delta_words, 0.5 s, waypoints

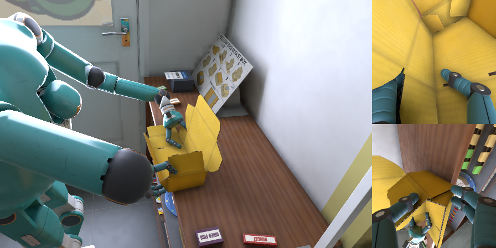R -5 707 609, 70 58 41, -51 81 -29, 58, tips 0 -37 145, 12 38 146, -12 39 147. L 50 750 843, 44 42 -80, -85 48 -21, 32, tips 0 20 142, 12 -31 148, -12 -26 146. Base. Camera 1533, 5 61 79, 100 -8 0

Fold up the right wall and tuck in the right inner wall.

R right 10 down 1 away 5 ccw 2 open 2t500497501i500500500m500498500 L left 2 down 11 away 1 tipaway 3 cw 1 tipright 4 open 5t500508503i500506499m500500500 B500500500
